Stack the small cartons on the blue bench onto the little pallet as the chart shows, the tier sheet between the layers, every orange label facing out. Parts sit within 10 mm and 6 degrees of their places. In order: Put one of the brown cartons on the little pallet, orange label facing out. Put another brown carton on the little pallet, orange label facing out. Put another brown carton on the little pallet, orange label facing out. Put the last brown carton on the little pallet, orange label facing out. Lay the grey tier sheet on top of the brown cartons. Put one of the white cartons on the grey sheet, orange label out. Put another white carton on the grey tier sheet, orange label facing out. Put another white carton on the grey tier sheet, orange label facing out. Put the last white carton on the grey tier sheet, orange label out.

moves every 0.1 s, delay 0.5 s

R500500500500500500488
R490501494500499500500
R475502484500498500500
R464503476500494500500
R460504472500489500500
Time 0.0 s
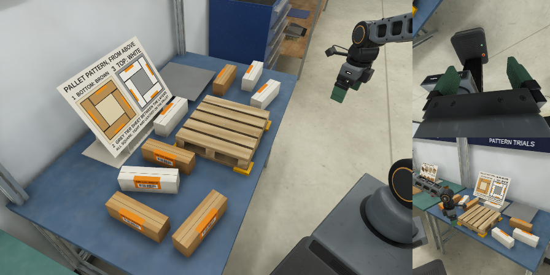C544 R613624432500600501574500567094e623541354

R458506472500485500500
R457508471500481500500
R457510471499479501500
R458511472499479501500
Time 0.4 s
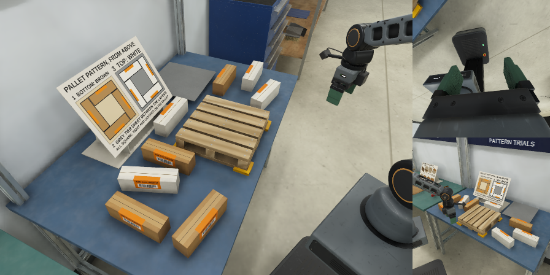C544 R608624429500600500573500568083e622540352

R458511472500479501500
R457512472500479500500
R457513472499479500500
R458514473499479501500
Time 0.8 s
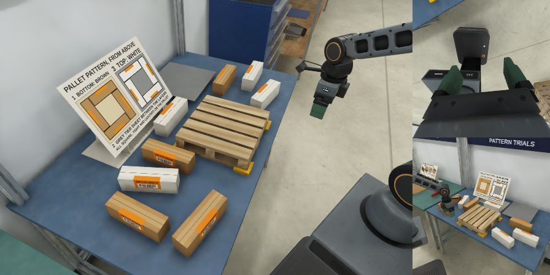C544 R587627414501600501553499585082e621540346

R458515472499478501500
R458515472500478501500
R458516473500479501500
R459517473499479500500
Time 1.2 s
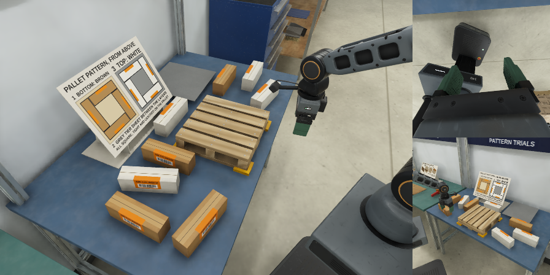C544 R569632401501600501524499597082e619540346

R458518473499479500500
R458519473500479501500
R459519474500479501500
R460520474499479501500
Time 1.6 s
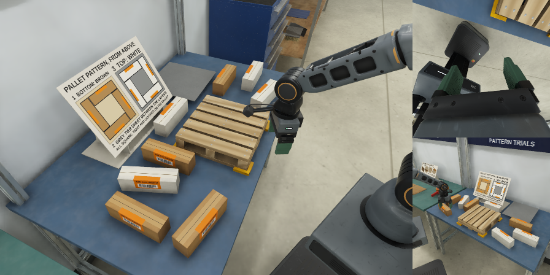C544 R551639389500600501492499600082e611541349

R460522474499479501500
R460523474500479501500
R460524474500479500500
R461525475500480500500
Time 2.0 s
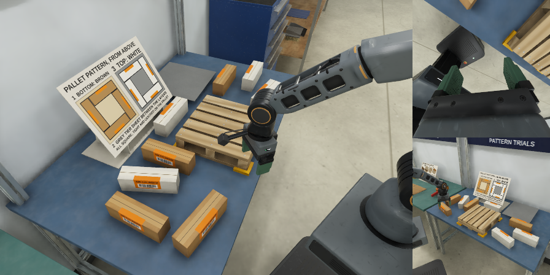C544 R533647376501600500462500592082e598545351

R464526477500484501500
R467525479499489501500
R473522483499494501500
R479518487500497501500
